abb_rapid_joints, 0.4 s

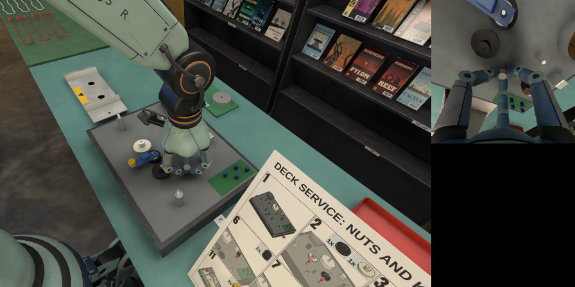R joints 7 0 129 3 40 -5, 321 -41 869, 0 0 -100, 100 -8 0, 13, tips 0 -16 145, 12 6 145, -12 7 146. Torso joints 155. Base. Camera 138 -286 1295, 49 45 -75, 72 -69 6
MoveAbsJ [7.2,0.0,128.9,2.5,39.9,-4.6], vmax, fine, tool0;
g_MoveTo 13.0;
Set_thumb [0.0,-15.9,145.5];
Set_index [12.1,6.3,145.0];
Set_middle [-12.2,6.7,145.9];
Set_torso [155.0];
Set_base [0.0,0.0,0.0];

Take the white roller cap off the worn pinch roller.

MoveAbsJ [7.2,0.2,129.0,2.6,39.6,-4.7], vmax, fine, tool0;
g_MoveTo 9.4;
Set_thumb [0.0,-13.8,145.5];
Set_index [11.0,5.5,144.6];
Set_middle [-11.2,4.7,144.9];
Set_base [-0.1,-0.1,0.0];
